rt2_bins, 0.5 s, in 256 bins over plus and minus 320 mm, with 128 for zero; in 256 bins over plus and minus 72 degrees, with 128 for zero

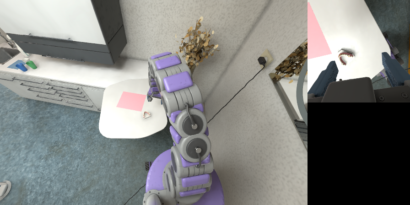R 559 40 979, 0 0 -100, -40 -92 0, 94. Base. Head -8 56. Camera 45 131 1726, 55 -8 -83, -15 -99 0

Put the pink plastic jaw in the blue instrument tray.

0 125 142 120 128 129 95 0 128 128 128 128 128
